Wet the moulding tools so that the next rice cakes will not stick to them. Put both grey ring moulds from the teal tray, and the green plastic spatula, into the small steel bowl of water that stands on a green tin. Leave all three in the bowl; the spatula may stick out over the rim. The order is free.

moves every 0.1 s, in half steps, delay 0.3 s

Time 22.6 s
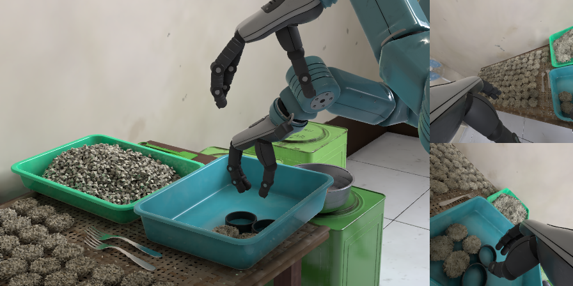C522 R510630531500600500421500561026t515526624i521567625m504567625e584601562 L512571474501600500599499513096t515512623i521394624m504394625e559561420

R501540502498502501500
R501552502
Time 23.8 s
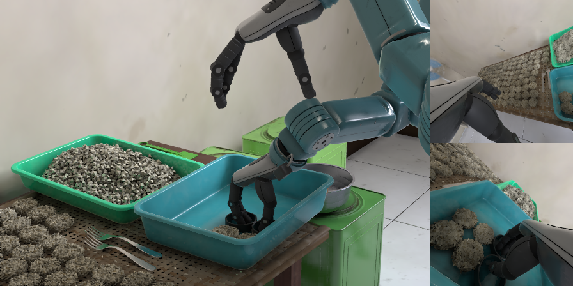C522 R510647531500600499421500562026t515526624i521567625m504567625e585602565 L512571474500600500599500513096t515512623i521394624m504394625e559561420

Rt500505500i500495500m500495500
Rt500505500m500495500
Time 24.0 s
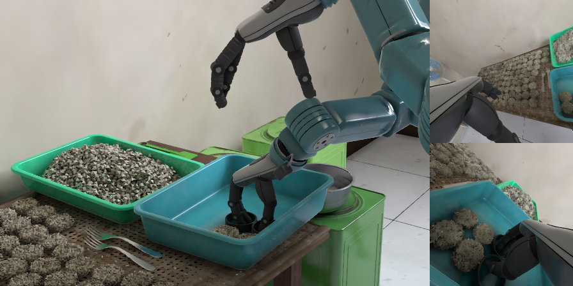C522 R510647531500600499421500562026t515526624i521567625m504567625e585602565 L512571474500600500599500513096t515512623i521394624m504394625e559561420

Rt500505500i500495500m500495500
Rt500505500i500495500m500495500
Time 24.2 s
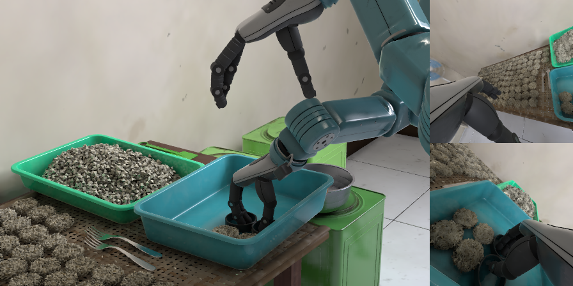C522 R510647531500600499421500562023t515528625i521566625m504566625e585602565 L512571474500600500599500513096t515512623i521394624m504394625e559561420

Rt500505500i500495500m500495500
Rt500505500i500495500m500495500
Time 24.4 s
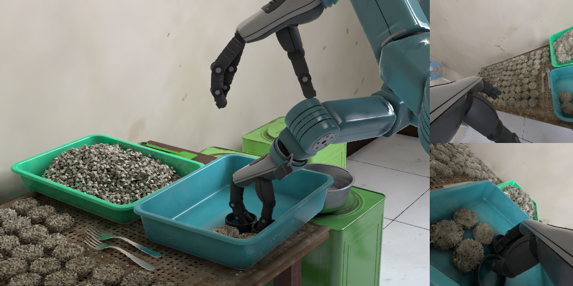C522 R510647531500600499421500562017t515531625i521563625m504562625e585602565 L512571474500600500599500513096t515512623i521394624m504394625e559561420

Rt500505500i500495500m500494500
Rt500501500i500498500m500499500
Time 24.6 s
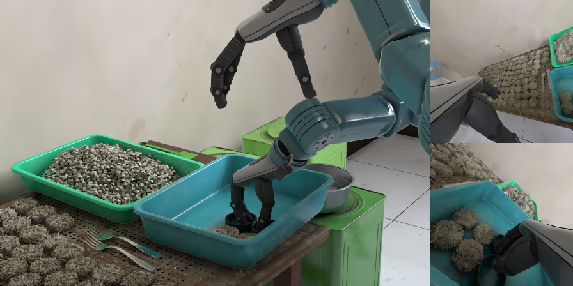C522 R510647531500600499421500562011t515534625i521560625m504559626e585602565 L512571474500600500599500513096t515512623i521394624m504394625e559561420

Rt500505498i500497499m500499499
Rt501512495i499494497m500497497
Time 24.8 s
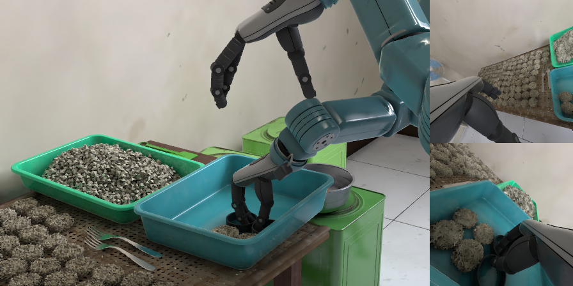C522 R510647531500600499421500562007t515536625i521558626m504557626e585602565 L512571474500600500599500513096t515512623i521394624m504394625e559561420

Rt502517494i499490496m500494497
Rt502516494m500494497
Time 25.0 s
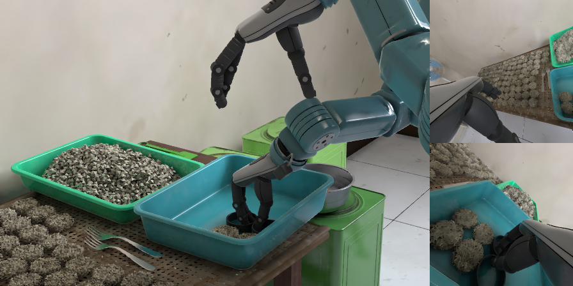C522 R510647531500600499421500562007t515535625i521557626m504556626e585602565 L512571474500600500599500513096t515512623i521394624m504394625e559561420

Rm501493497
Rt501515494
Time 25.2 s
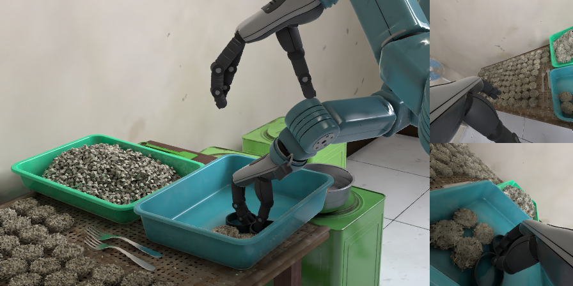C522 R510647531500600499421500562003t516538624i521555625m504557625e585602565 L512571474500600500599500513096t515512623i521394624m504394625e559561420

Ri500491496
hold
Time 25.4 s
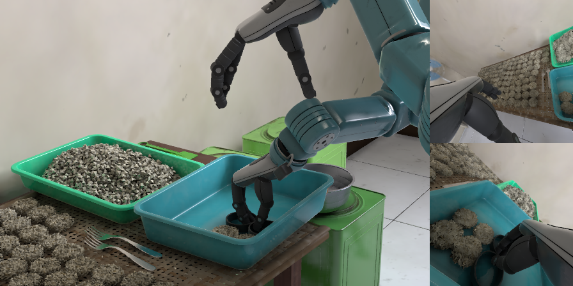C522 R510647531500600499421500562003t516538624i520555625m504556625e585602565 L512571474500600500599500513096t515512623i521394624m504394625e559561420

R500490500
R500478500
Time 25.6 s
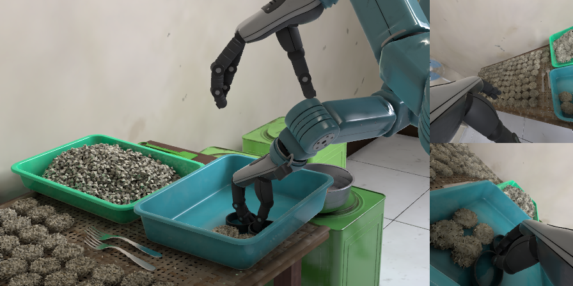C522 R510647531500600499421500562002t516539624i520555625m505556625e585602565 L512571474500600500599500513096t515512623i521394624m504394625e559561420

R499462503
R503450508
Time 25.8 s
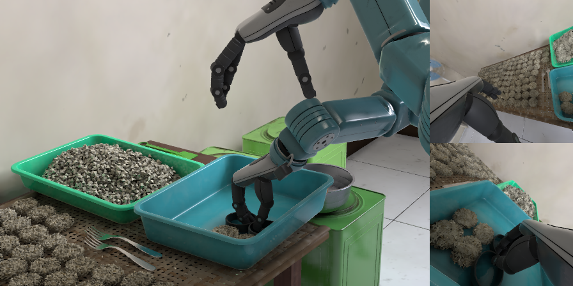C522 R510647531500600500421500562002t516538624i521555625m505556625e585602565 L512571474500600500599500513096t515512623i521394624m504394625e559561420

R504442514
R508440519t500515495
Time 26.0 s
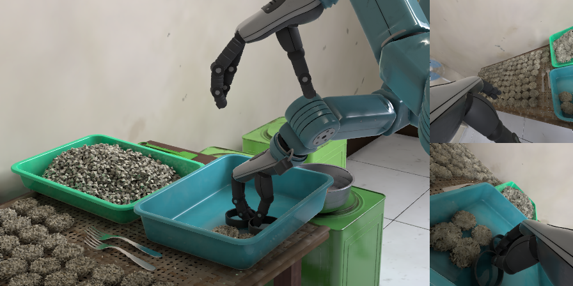C522 R510644531500600499421500562002t516538624i521555625m505556625e585602565 L512571474500600500599500513096t515512623i521394624m504394625e559561420

R508450519
R507464514i499492497
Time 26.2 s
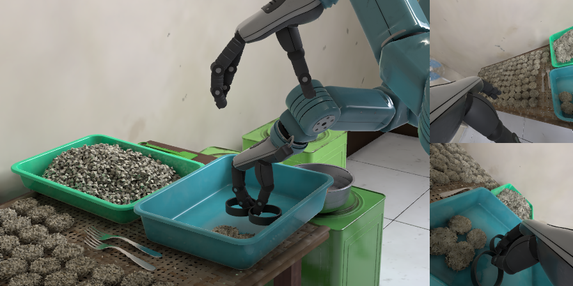C522 R511638532500600499421500562002t516538624i521555625m505556625e585601566 L512571474500600500599500513096t515512623i521394624m504394625e559561420

R506480508
hold
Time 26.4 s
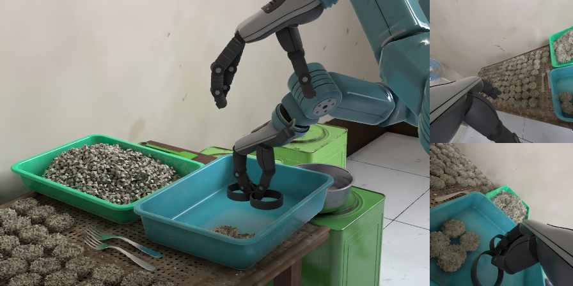C522 R511633534500600499421500562002t516538624i521555625m505556625e584601567 L512571474500600500599500513096t515512623i521394624m504394625e559561420

Ri500491497
hold
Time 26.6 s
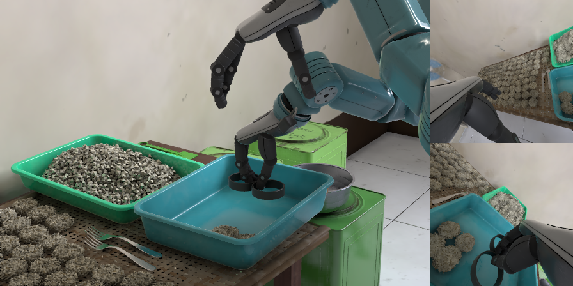C522 R512628536500600499421500562002t516538624i521555625m505556625e584601567 L512571474500600500599500513096t515512623i521394624m504394625e559561420

hold
hold
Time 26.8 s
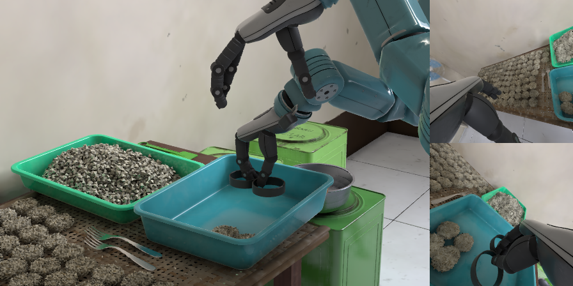C522 R512628536500600499421500562002t516539624i520555625m505556625e584601568 L512571474500600500599500513096t515512623i521394624m504394625e559561420

hold
R506496516501498502500e502500521
